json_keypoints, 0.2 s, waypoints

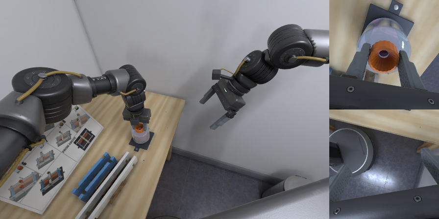R 436 -263 280, 6 50 -87, 99 -11 0, 110. L 561 -9 102, 1 0 -100, -41 -91 -1, 43. Base. Head -14 49. Camera 126 -19 709, 64 -16 -75, -25 -97 0
{"right": {"points": [429.0, -322.3, 383.5, 371.0, -255.6, 279.5, 500.3, -269.6, 279.8]}, "left": {"points": [560.3, -9.8, 222.3, 548.5, -38.3, 102.2, 574.1, 19.5, 102.5]}, "base": [0.0, 0.0, 0.000], "head": [-0.251, 0.852]}

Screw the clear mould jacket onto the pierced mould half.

{"right": {"points": [429.4, -322.3, 383.9, 371.6, -255.0, 280.1, 500.7, -270.6, 279.6]}, "left": {"points": [560.8, -11.9, 220.4, 545.4, -33.1, 100.3, 576.3, 10.3, 100.5]}, "base": [0.0, 0.1, 0.000], "head": [-0.249, 0.851]}
